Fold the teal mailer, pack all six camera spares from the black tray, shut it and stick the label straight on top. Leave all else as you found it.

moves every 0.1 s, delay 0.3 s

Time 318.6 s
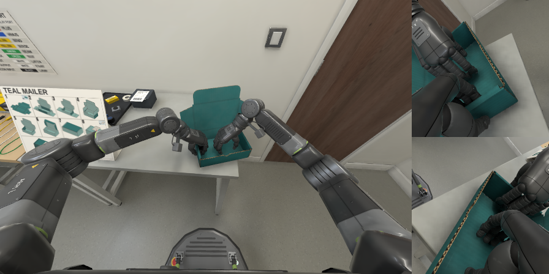C548 R526627347512599504404512476052t515514625i522584626m503579626r487580621l473582609e589592298 L491626340494600498403494475004t515462623i521444624m505443623r488441620l472442609e403577300

R502477498501504503500
R502476497501507505500
R502477495501510507500
R502478494501512508500
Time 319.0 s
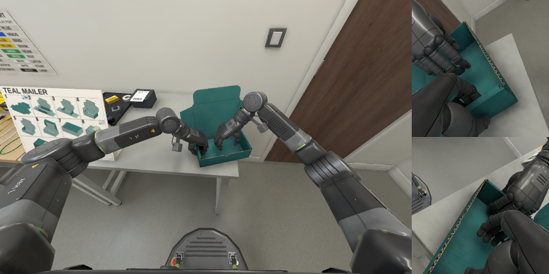C548 R526618347511599505403511478051t515514625i521581626m504579626r487580621l473582609e591589299 L491626340494600498403494475004t515462623i521444624m504443623r488441620l473442609e403577300

R503481494501514509500
R502482494501514509500
R501485493501514510500
R499486493501515510500
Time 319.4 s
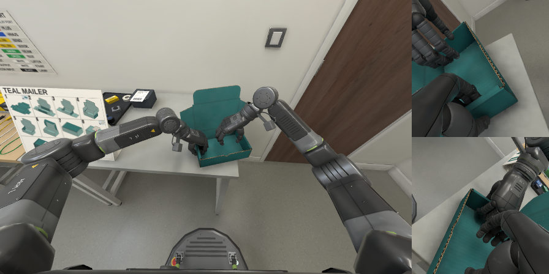C548 R526610345503600505400503491050t515514625i521580626m504579626r487580621l473582609e594589296 L491626340494600498403494475004t515462623i521444624m504443623r488441620l473442609e403577300

R498489492501516511500
R497489492502517511500
R497491492502515511500
R497493494501513509500
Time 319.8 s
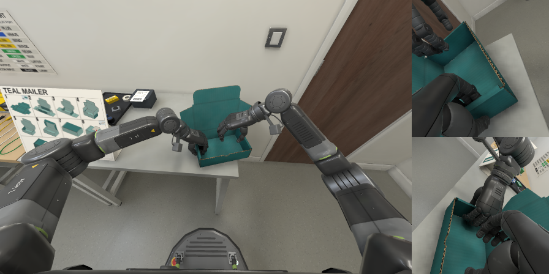C548 R526604343490599507401490512050t515514625i521580626m504579626r487580621l473582609e600592291 L491626340494600498403494475004t515462623i521444624m504443623r488441620l473442609e403577300

R498496496501509506500
hold
R499499499500501501500
hold
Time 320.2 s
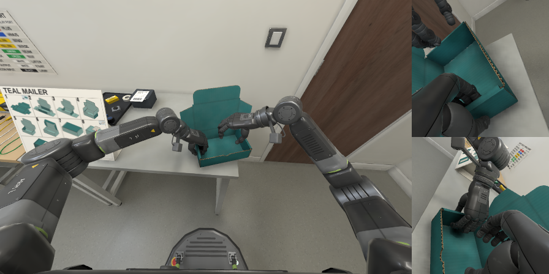C548 R524601340478597513408475532050t515514625i521580626m504579626r487580621l473582609e605597283 L491626340494600498403494475004t515462623i521444624m504443623r488441620l473442609e403577300

Li499512495m500508496
hold
hold
hold
R501500500
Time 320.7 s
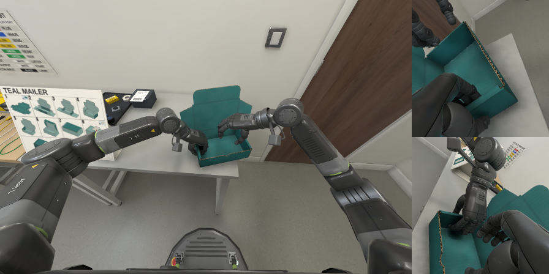C548 R523601340478597513409475532050t515514625i521580626m504579626r487580621l473582609e605597282 L491626340494600498403494475004t515462623i521444624m504443623r488441620l473442609e403577300

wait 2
Rt504502500i500503500m500501500
Rt530518498i501519498m499512501r500504501l499501500
Rt550540485i503541489m499535500r499520500l497508498
Rt548560468i505551478m500556489r497542493l492523491
Rt518567456i504539478m501557477r496553480l490531485
Rt488554461i503522483m501537477r496541477l492526484
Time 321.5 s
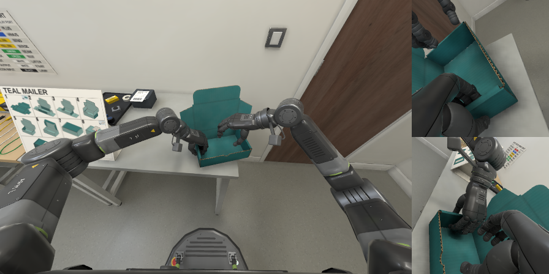C548 R524601340478597513409475533052t546531623i522601623m504594628r487587622l472584609e605597282 L491626340494600498403494475004t515462623i521444624m504443623r488441620l473442609e403577300

Rt485528480i501509491l495517486
Rt492507496i499500500m500503497r499507494
Rt500492507i494478518m499480515r500493506l499502498
Rt494478513i491444529m499432521r502451522l501483510 Lt504476490m501509495
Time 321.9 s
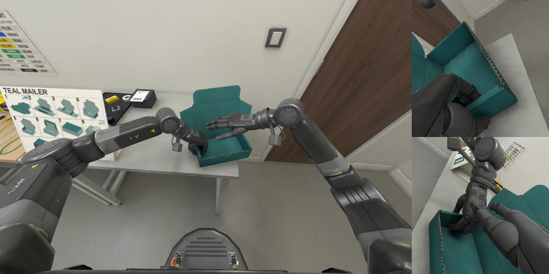C548 R524601340478597513409475533030t560601575i526641599m504651604r483642600l462617591e605597282 L491626340494600498403494475004t515462623i521444624m504443623r488441620l473442609e403577300

Rt483466511i492420522m501401489r506409502l510441512
Rt470458500i497435508m502421458r507412462l515423483
Rt472465493i500463498m503462452r505450451l513442463
Rt480476493i501489498l509479464 L500504499
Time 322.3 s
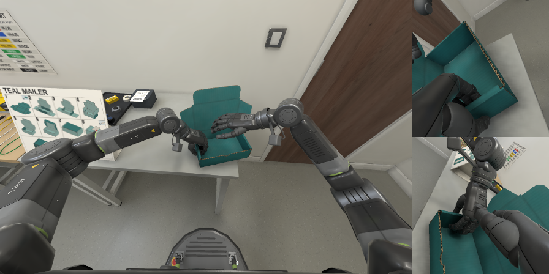C548 R524601340478597513409475533001t555587587i518604624m503604626r484611618l462609596e605597282 L491626340494600498403494475004t516462623i521444623m504443623r488441620l473442609e403577300

Rt491490498i500498499m500499492l504498482
Rt497497499i500497499m500500498r500500494
R496500498501503502500t498498499i500495498l500500497
R490501494501507505500
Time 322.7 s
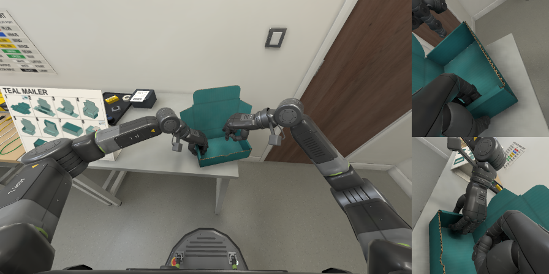C548 R524601340478597513409474533000t523546582i517553626m506544575r490540571l478539563e605597282 L491626340494600498403494475004t516462623i522444623m505443622r488441620l473442609e403577300

R484502489501511507500i501496499
R480501487501514509500i501496499
R478502486502515510500i500497499
R477503487502515510500i500501500
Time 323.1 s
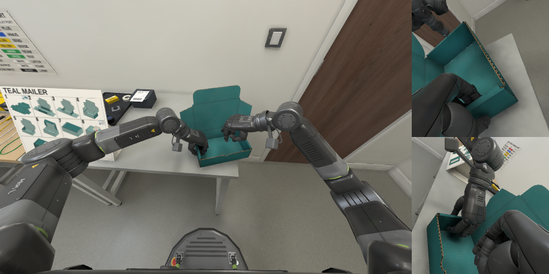C548 R520602338474595516413469540000t521544581i517548624m506544574r490540567l478539560e605600280 L491626340494600498403494475004t516462623i522444623m505443622r488442620l473442609e403577300

R476505487502514510500
R476505488501513509500i500501500
R478504490501510506500i500498500
R479504492501506504500
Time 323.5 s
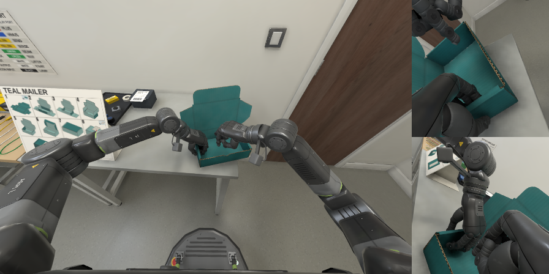C548 R510603333465591524428458555000t521544581i518547624m506544574r490540567l478539560e601609273 L491626340494600498403494475004t516462623i522444623m505443622r488441620l473442609e403577300

R480507494501503502500
R482512495i500502501
R484514497
R487514498
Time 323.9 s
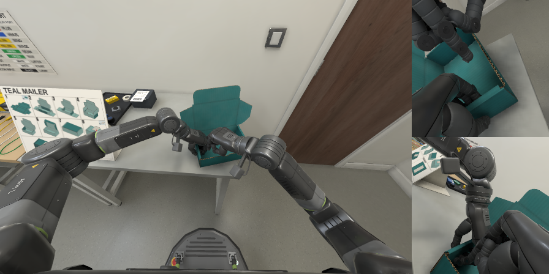C548 R502605330461588529437452561000t521544581i518546624m506544574r490540567l478539560e592616270 L491626340494600498403494475004t516462623i522444623m505443622r488441620l473442609e403577300

R491510499
hold
hold
hold
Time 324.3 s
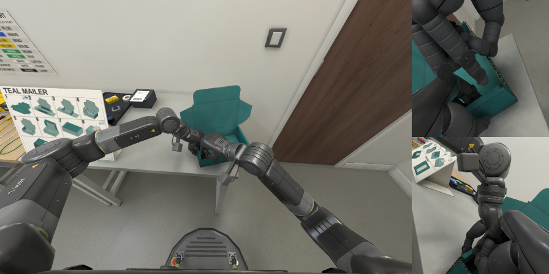C548 R496610329462588529437452562000t521544581i518548625m506544574r490540567l478539560e588620268 L491626340494600498403494475004t516462623i522444623m505443622r488441620l473442609e403577300

hold
Li499511495m500510494
R500501500
R500503500
R500506500
R500506500
R500506501
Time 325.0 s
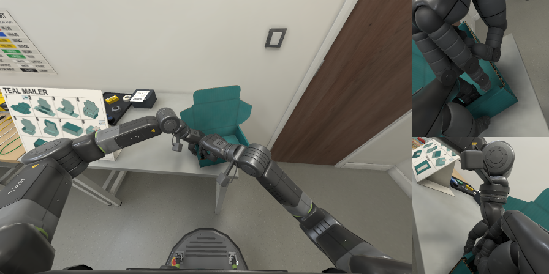C548 R496611329462588529437452562000t521544581i518548625m506544574r490540567l478539560e588620267 L491626340494600498403494475004t516462623i522444623m504444622r488441620l473442609e403577300

R501505501
R501506500
R501507500
R501509501
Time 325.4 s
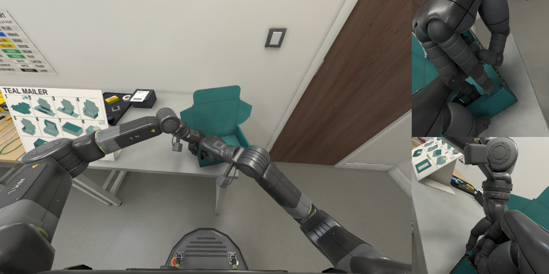C548 R496613329462588529437452561000t521544581i518548625m506544574r490540567l478539560e588620266 L491626340494600498403494475004t516462623i522444623m504444622r488441620l473442609e403577300

R501511501i500499500
R501512501
R500513501
R500514502i500497499
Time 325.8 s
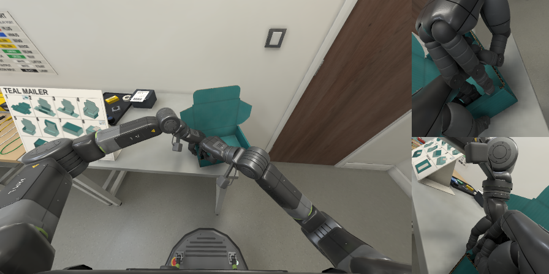C548 R496614329461587530438451561000t521544581i517549625m506544574r490540567l478539560e588620266 L491626340494600498403494475004t516462623i522444623m504443622r488441620l473442609e403577300

hold
Ri500496499
hold
R500514502i500496499
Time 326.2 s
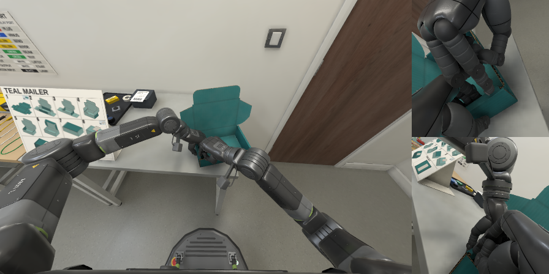C548 R496614329460586531438450560000t521544581i517550625m506544574r490540567l478539560e589621265 L491626341494600498403494475004t515462623i522444623m504443622r488441620l473442609e403577300

hold
Ri500496499
Ri500495498
hold
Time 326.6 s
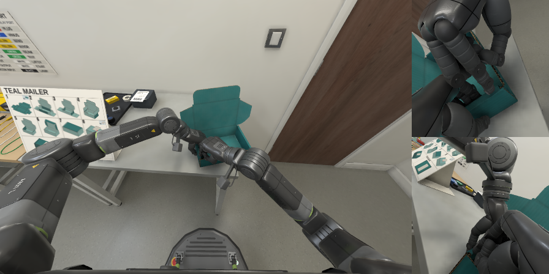C548 R496614329460586531438450560000t521544581i517550625m506544574r490540567l478539560e589621265 L491626341494600498403494475004t515462623i522444623m504443622r488441620l473442609e403577300

hold
Ri500497499
hold
hold
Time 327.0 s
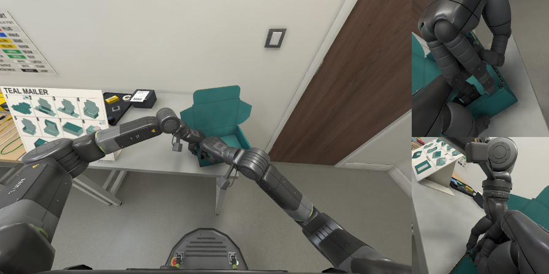C548 R496614330460586531438450560000t521544581i517549625m506544574r490540567l478539560e589621265 L491626340494600498403494475004t515462623i522443623m504443622r488441620l473442609e403577300

R502505499
R504497496i500496499
R507487494
R510480494i500496498
R517479497i500501500
R523483500499501498500i499503501
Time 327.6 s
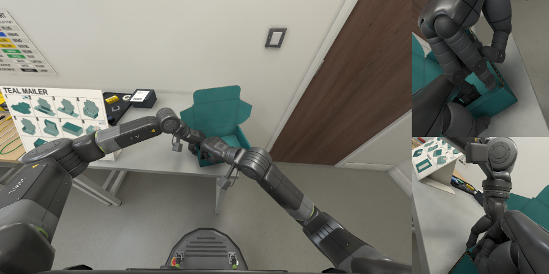C548 R497613328462588529437452561000t521544581i517547624m506544574r490540567l478539560e589620265 L491626340494600498403494475004t516462623i522444623m504443622r488441620l473442609e403577300

R531485503497501497500 L501502499
R539486506496502496500
R547486508496502494500
R551488508495503493500 L500501499
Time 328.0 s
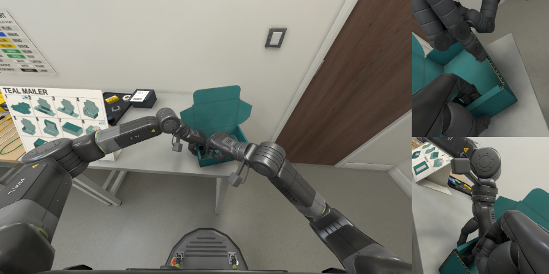C548 R506605327464589528437454563000t521544581i517547624m506544574r490540567l478539560e596615268 L491626340494600498403494475004t516462623i522444623m504443622r488441620l473442609e403577300

R554489507495503493500
R554491506494503493500
R552493504494503493500e530474487
R548496502495503494500 Li499511496m500511493r500501500
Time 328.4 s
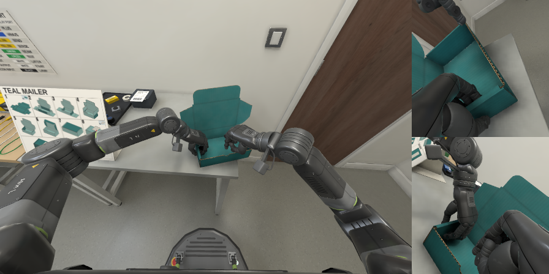C548 R526601330472593524436464568000t521544581i517548624m506544574r490540567l478539560e610604267 L491626340494600498403494475004t516462623i522443623m504443622r488441620l473442609e403577300

R547498497495503494500
R547499491495503494500
R548499483495503494500
R548500478495503494500
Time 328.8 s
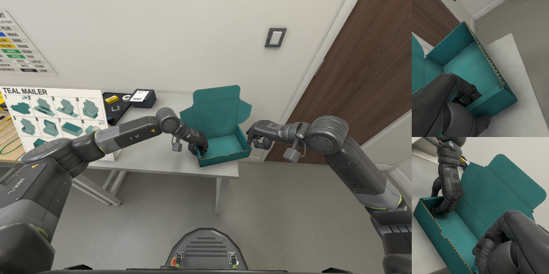C548 R544599331480596519436473572000t521544581i517548624m506544574r490540567l478539560e619597262 L491626340494600498403494475004t516462623i522443624m503443622r488442620l473442609e403577300

R546499474495503494500e520473456
R545499471494503494500e508493458
R544500468494503495500e499511460
R543501468495503495500
